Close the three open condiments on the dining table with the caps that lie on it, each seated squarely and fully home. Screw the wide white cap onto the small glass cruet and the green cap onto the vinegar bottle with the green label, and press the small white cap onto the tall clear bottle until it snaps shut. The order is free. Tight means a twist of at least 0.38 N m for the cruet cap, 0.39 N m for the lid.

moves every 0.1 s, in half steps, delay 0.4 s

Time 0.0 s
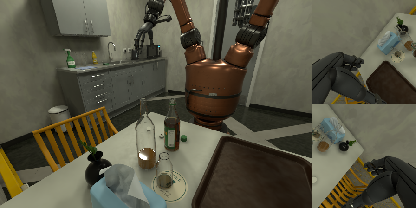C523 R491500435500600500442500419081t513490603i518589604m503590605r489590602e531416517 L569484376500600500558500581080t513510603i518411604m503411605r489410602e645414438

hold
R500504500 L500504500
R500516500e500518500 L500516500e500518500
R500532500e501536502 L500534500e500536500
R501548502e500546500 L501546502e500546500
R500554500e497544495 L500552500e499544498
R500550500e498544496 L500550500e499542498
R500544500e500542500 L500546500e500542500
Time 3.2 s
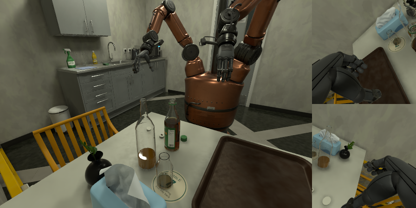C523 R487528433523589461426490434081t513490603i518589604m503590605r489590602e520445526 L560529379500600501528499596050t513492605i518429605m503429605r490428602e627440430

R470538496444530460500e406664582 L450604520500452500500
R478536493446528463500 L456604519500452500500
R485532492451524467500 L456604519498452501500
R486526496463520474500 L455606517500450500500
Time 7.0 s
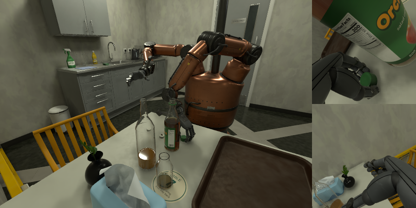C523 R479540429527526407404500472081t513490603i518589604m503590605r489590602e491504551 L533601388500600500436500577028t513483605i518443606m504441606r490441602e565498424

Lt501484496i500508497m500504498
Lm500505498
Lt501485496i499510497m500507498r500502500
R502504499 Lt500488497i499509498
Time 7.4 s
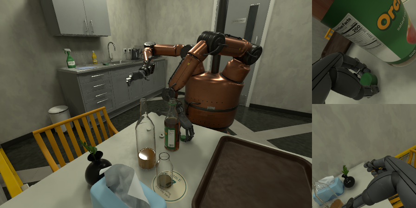C523 R479540429527526407404500472081t513490603i518589604m503590605r489590602e491504551 L533601388500600500436500577026t513482605i518444606m503442606r490448602e565498424

R501512497
R501530490 L500496500t500487497m501506499
R506554481 L500486500
R514572467 L500468500e511474494
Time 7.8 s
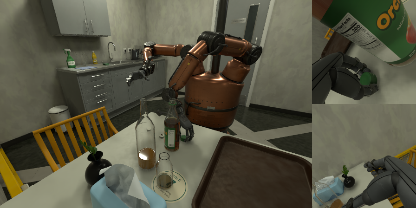C523 R479540429527526407404500472081t513490603i518589604m503590605r489590602e491505551 L533601388500600500436500577024t513480604i518444605m503442605r490450602e565498424

R527580454 L500444500t501488497i500506498m500505498e517456493
R546574439 L500420500499500503500
R566564428 L496396502497498504500
R577552424500500500500 L494382501497498504500
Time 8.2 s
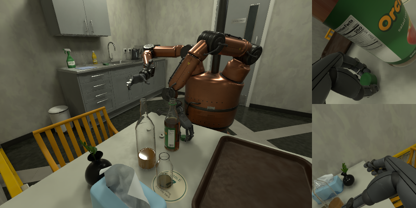C523 R480548426527526407404500472081t513490603i518589604m503590605r489590602e489515547 L533600388500600500436500577025t513481605i518445605m504443606r490451602e566495423

R582542424e498564408 L492378502496498505500
R579532428e504558410 L491378500497498506500
R578526433 L486376496497496506500
R562520446 L483382484496496505500t500487497i499508498
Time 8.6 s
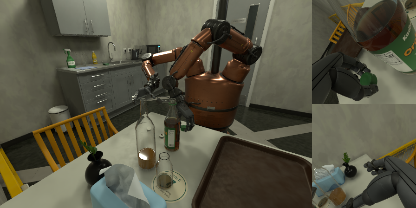C523 R491563413527526407404500472081t513490603i518589604m503590605r489590602e486531530 L532581388498600499436500577025t513481604i518445605m503443606r490451602e571479425

R544516460 L478388476495496507500
R526510477 L473408467494496510500m500506498
L467434459491494512500
L463460461491494512500t501489498i500507499m500505499e491516491
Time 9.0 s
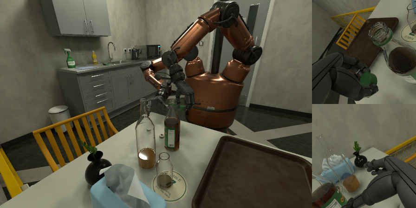C523 R507570397527526407404500472081t513490603i518589604m503590605r489590602e488542512 L529555387493600496434499575025t513481604i518445605m503443606r490451602e579466428

L468484470492494511500t501488497m501505498
L480496479495496507500t501487497i500508498
L493500490
hold
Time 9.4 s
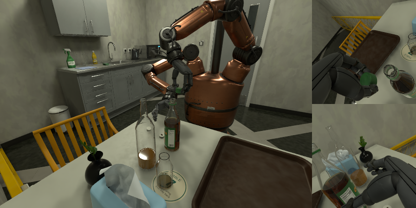C523 R512572393527526407404500472081t513490603i518589604m503590605r489590602e489544508 L523537380486598490432498573024t513481604i517445605m503443606r490451602e580465428

Lt500489498i499506498
hold
R503502494 L498504501
R506504481 L497514499
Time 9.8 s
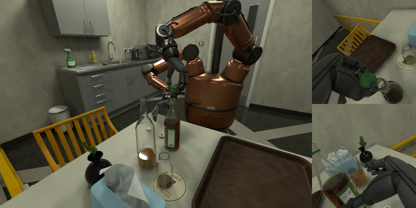C523 R512572393527526407404500472081t513490603i518589604m503590605r489590602e489544508 L519536376482598487430497571024t513481604i518445606m504443605r490451602e578467427

R511508465 L496522497
R515512449 L498526496
R519514442 L500524500
R517514443 L501518502
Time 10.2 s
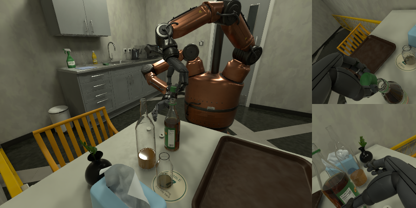C523 R512572392527526407404500472081t513490603i518589604m503590605r489590602e489544506 L518537376482598487430497572025t513482604i517445605m504443605r490451602e578468427

R513512457 L498510501
R508508473 L496504497
R503504485 L495500496
Re505508497 L496500497
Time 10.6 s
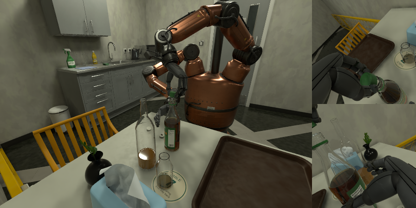C523 R515575381527526407404500472081t513490603i518589604m503590605r489590602e493547495 L518542375482598487430497571025t513482604i517445605m504443605r490451602e576470426

L495500498504500495500
L494502497510500485500
L494504497515500478500
L495506498519500476500
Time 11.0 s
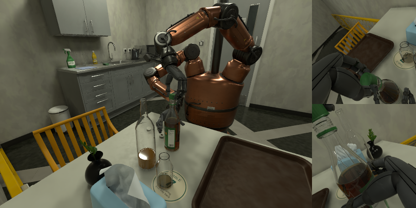C523 R517577376527526407404500472081t513490603i518589604m503590605r489590602e495548491 L517543375482598487430497571025t513482604i517445605m504443605r490451602e575471426

L497506499515500481500t501486497i500507498
L500506500t502485497i500508498
L501506502t502483496m500505499
hold
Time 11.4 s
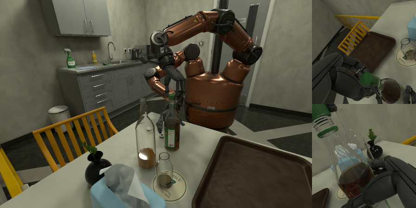C523 R517577376527526407404500472081t513490603i518589604m503590605r489590602e495549491 L516543374494600495430499571025t512482604i517445605m504443605r490451602e570482425

Lt501484496i500509498
hold
hold
L499502503
